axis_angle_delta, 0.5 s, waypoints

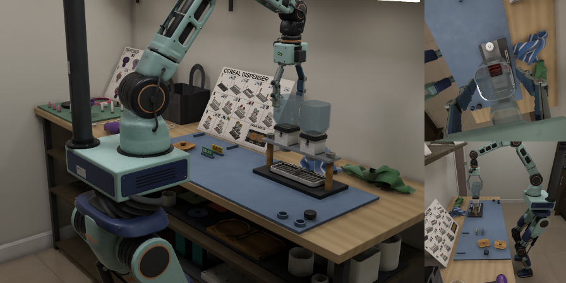R 573 -9 274, 0 0 -100, 100 -2 0, 98. Base. Camera -707 -1142 669, 62 73 -30, 76 -64 1

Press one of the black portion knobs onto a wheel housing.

position: -0.2 0.1 3.1
base: 0.0 0.0 0.0
